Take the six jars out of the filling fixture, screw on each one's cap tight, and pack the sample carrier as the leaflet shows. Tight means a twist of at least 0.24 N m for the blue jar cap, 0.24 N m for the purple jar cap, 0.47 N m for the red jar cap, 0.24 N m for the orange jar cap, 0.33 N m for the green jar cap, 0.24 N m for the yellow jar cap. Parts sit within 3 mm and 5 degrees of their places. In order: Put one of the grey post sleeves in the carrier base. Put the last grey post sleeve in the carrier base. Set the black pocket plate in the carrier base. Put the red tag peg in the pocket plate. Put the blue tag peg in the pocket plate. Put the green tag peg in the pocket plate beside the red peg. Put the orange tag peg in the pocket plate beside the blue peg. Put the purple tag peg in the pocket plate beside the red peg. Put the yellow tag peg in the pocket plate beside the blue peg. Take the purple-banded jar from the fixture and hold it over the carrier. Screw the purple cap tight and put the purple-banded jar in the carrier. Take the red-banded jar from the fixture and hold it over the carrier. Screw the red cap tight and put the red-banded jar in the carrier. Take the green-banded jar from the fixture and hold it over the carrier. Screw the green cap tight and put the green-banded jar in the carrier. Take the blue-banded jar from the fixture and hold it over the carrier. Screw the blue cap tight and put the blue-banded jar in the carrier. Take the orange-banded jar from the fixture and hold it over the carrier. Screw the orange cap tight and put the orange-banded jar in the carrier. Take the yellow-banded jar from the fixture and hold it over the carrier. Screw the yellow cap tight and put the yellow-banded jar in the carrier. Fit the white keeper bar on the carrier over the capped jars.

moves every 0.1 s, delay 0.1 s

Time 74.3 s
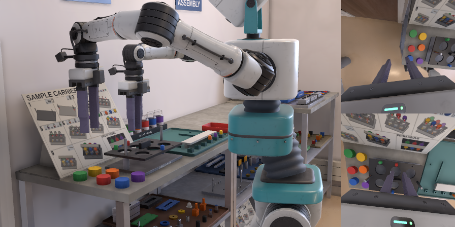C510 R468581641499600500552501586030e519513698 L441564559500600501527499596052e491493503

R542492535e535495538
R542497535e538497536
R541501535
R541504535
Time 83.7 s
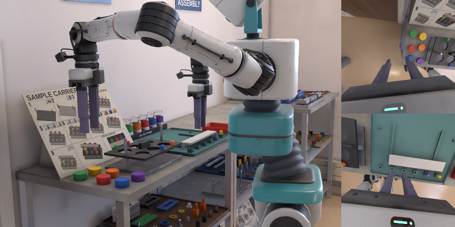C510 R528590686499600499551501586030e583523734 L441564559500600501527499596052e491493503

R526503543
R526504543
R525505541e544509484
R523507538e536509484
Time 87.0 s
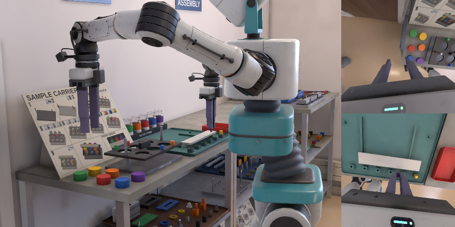C510 R537595708500600500551500586013e609527730 L441564559500600500527500596052e491493503

R458494468
R458494469e441489503
R458494469e442486498
R458493469e443488493
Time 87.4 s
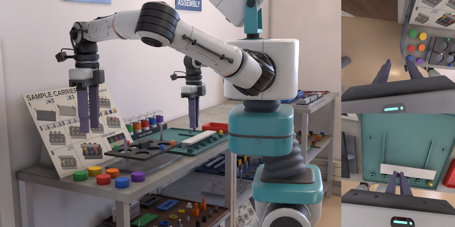C510 R517592692500600501551499586013e576521734 L441564559500600500527500596052e491493503

R458494468
R458494468
R458494469
R458494469
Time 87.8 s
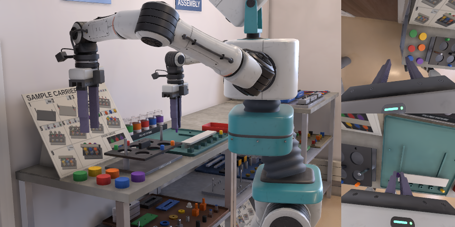C510 R499589678501600500551499586013e552518727 L441564559500600500527500596052e491493503

R458495469
R458496469
R458497469e460494468
R459499470
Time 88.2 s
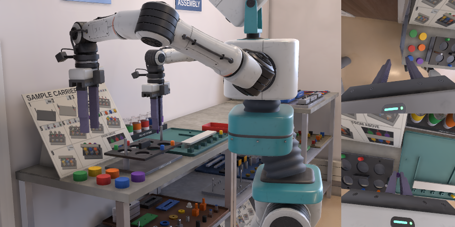C510 R480587665501600500551499586013e532516714 L441564559500600500527500596052e491493503

R468504477
R479510485
R489510494
R496507499
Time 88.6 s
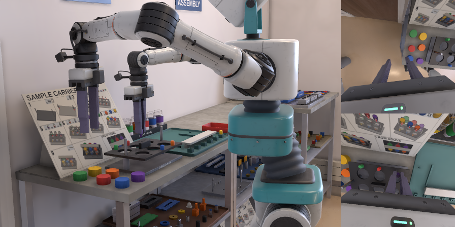C510 R469589656500600500551500586013e524517706 L440564559500600500527500596052e491493503

hold
hold
hold
hold
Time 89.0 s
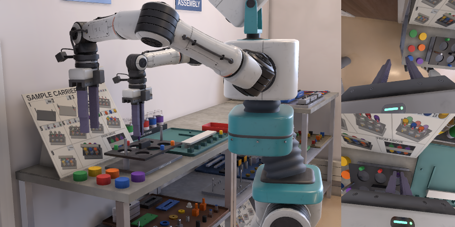C510 R468590656500600500551500586013e524518706 L441564559500600500527500596052e491493503

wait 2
R500501500
R500502500
R500504500
R500506500
R500506500
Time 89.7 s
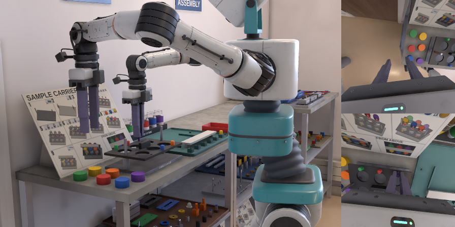C510 R468592656500600500551500586013e524519706 L441564559500600500527500596052e491493503

R500506500
R500506500
R500505500
R500503500
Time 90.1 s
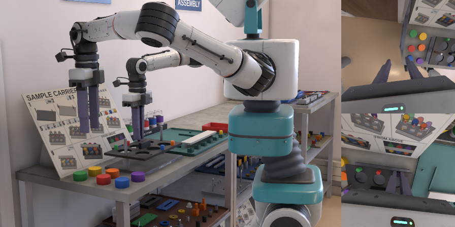C510 R468594656500600500551500586013e524520706 L441564559500600500527500596052e491493503

hold
hold
hold
R500500500500500500517
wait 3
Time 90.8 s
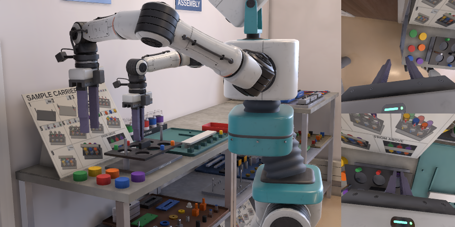C510 R468595656500600500551500586013e524520706 L441564559500600500527500596052e491493503

hold
hold
R502492502
R506480505
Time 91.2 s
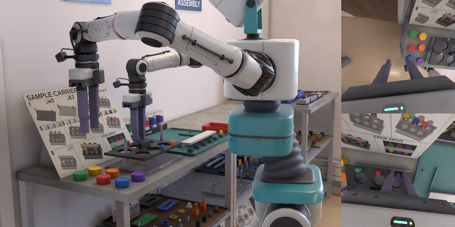C510 R468594656500600500551500586030e524520706 L441564559500600500527500596052e491493503

R516477513
R531486525
R540495533e537495533
R543500535500500499500
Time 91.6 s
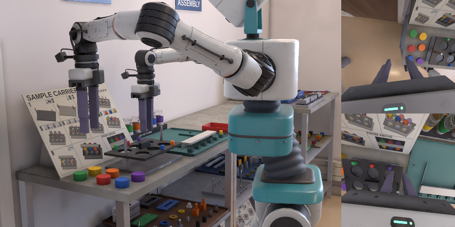C510 R477587664499600500551500586030e531517713 L441564559500600501527499596052e491493503

R542502534
R542504534
R543504535
R543504535
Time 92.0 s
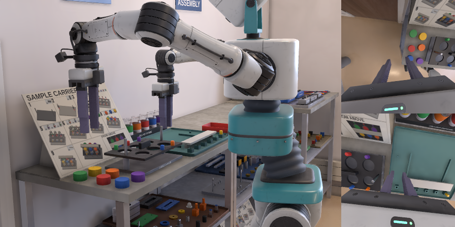C510 R498588681499600500551501586030e556518729 L441564559500600501527499596052e491493503

R543504535
R543504534
R542503534
R542503535
